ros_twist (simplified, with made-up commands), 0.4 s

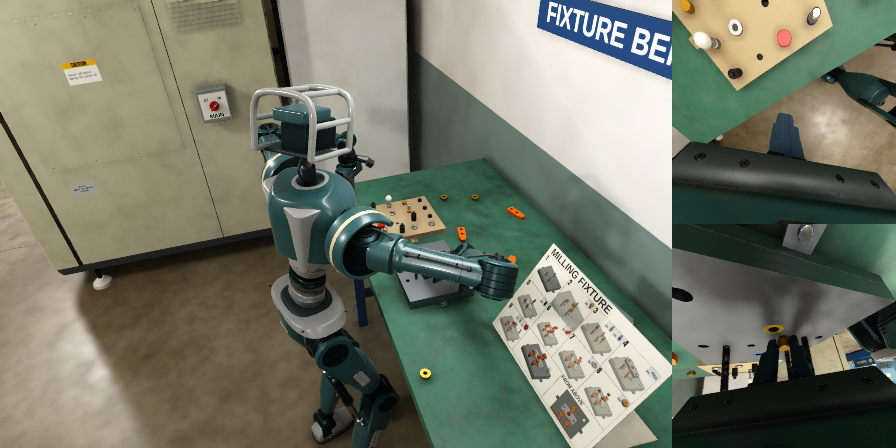R 334 -121 55, -12 68 -73, -98 -19 -2, 17. L 316 311 163, 0 0 -100, -90 -44 0, 0. Base. Camera -402 -1025 1085, 35 74 -57, 86 -50 -11

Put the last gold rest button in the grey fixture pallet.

right_twist: {linear: {x: 0.000, y: 0.000, z: -0.003}, angular: {x: -0.01, y: 0.01, z: 0.00}}
right_gripper: {position: 0.032}
left_twist: {linear: {x: 0.000, y: 0.000, z: 0.000}, angular: {x: 0.00, y: 0.00, z: 0.00}}
left_gripper: {position: 0.000}
cmd_vel: {linear: {x: 0.000, y: 0.000}, angular: {z: 0.000}}
